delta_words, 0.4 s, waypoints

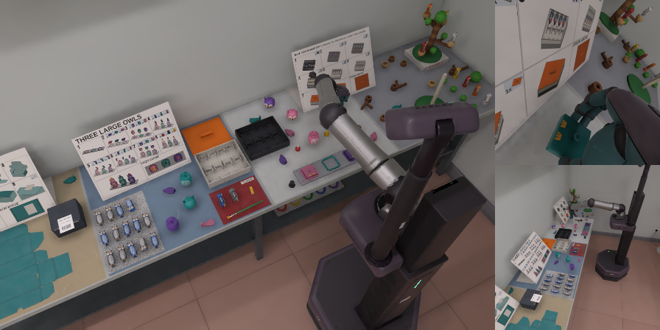R 361 1460 1404, 5 100 -1, 81 -3 59, 47, tips 15 15 124, 24 76 125, 6 76 125, -10 42 56, -22 42 51. Base. Camera 1526, -4 81 58, 100 5 0

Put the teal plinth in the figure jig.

R left 11 up 7 near 58 tipnear 6 ccw 30 tipright 11 close 15t502522496i499488498m500489497r500500500l500500500 B500500500
